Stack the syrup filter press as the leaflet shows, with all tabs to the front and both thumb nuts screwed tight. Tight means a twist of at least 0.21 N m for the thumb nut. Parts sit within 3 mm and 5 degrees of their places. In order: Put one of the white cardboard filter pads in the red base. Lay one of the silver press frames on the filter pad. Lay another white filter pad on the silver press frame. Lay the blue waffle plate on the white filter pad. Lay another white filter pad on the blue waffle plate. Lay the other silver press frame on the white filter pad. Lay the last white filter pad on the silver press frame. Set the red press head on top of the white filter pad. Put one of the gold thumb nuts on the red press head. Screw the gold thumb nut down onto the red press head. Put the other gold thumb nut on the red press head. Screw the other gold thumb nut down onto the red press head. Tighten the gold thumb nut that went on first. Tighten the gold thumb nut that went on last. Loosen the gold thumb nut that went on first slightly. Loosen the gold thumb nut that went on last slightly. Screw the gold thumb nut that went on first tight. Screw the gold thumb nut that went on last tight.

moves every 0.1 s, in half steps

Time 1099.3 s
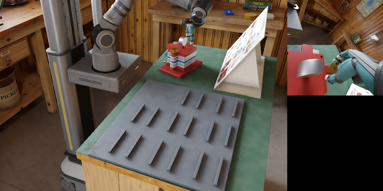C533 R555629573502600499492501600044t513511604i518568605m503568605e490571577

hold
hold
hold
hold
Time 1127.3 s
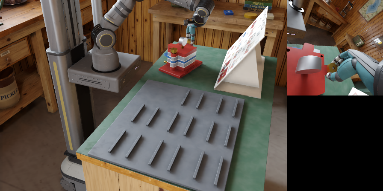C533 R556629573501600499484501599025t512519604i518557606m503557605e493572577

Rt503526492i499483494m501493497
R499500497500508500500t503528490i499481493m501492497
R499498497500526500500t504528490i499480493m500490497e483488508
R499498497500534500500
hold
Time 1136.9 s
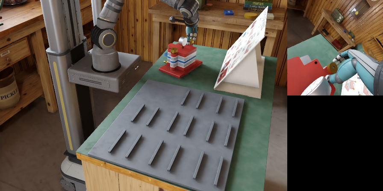C533 R556629573501600499546501589044t512511604i518568605m503568605e478563577

hold
hold
hold
hold
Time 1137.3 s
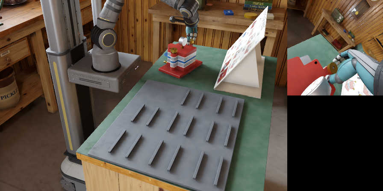C533 R556629573501600499546501589044t512511604i518568605m503568605e478563577

hold
hold
hold
hold
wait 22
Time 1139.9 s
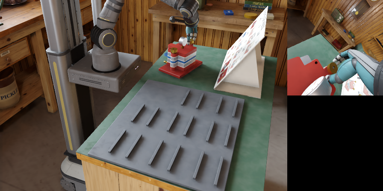C533 R556629573501600499546501589044t512511604i518568605m503568605e478563577

hold
hold
hold
hold
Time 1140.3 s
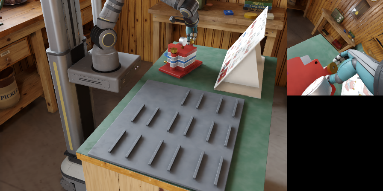C533 R556629573501600499546501589044t512511604i518568605m503568605e478563577

hold
hold
hold
hold
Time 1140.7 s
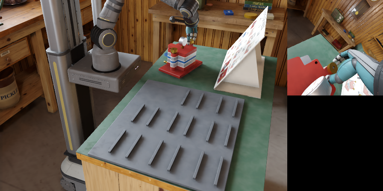C533 R556629573501600499546501589044t512511604i518568605m503568605e478563577

hold
hold
hold
hold
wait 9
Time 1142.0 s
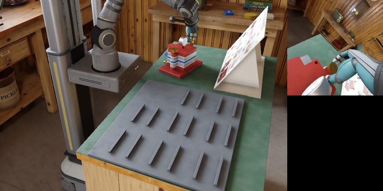C533 R556629573501600499546501589044t512511604i518568605m503568605e478563577

hold
hold
hold
hold
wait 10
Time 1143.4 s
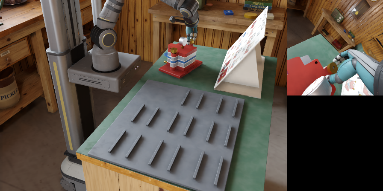C533 R556629573501600499546501589044t512511604i518568605m503568605e478563577

hold
hold
hold
hold
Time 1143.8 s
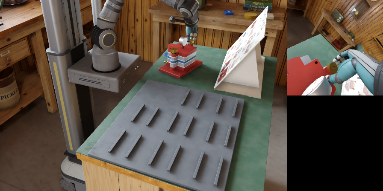C533 R556629573501600499546501589044t512511604i518568605m503568605e478563577

R500498500500492500500
R500498500500484500500e516510509
R500500500500474500500
R500500500500466500500
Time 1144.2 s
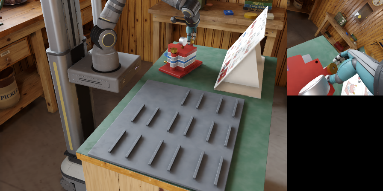C533 R556629573501600498536501593044t512511604i518568605m503568605e480564578

R501500498500460500500
R501500498500458500500
R501500498500464500500
R499500497502472501500
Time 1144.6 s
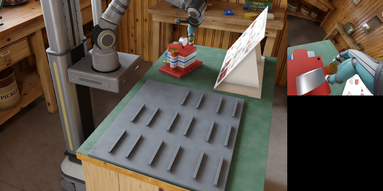C533 R556629573501600498514501599044t512511604i518568605m503568605e486568578

R499500497502484501500
hold
R501498498500498500500
R500498500
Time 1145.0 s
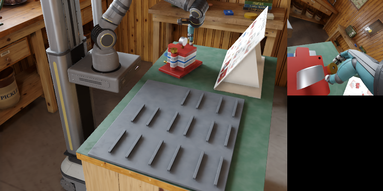C533 R556629573501600499509501600044t512511604i518568605m503568605e488569577

hold
hold
hold
hold
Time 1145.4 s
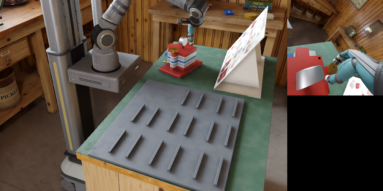C533 R556629573501600499509501600044t512511604i518568605m503568605e488569577

Rt500506500i500494500m500495500
Rt500511500i500489500m500489500
Rt500512500i500488500m500488500
Rt500511500i500489500m500489500
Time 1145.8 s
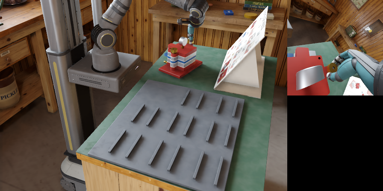C533 R556629573501600499509501600027t512519605i518559605m503558605e488569577

Rt500501500i500500499m500502500
Rt501511497i500494498m500501499
Rt502522492i499488495m500497497
Rt503526490i499485495m500494497
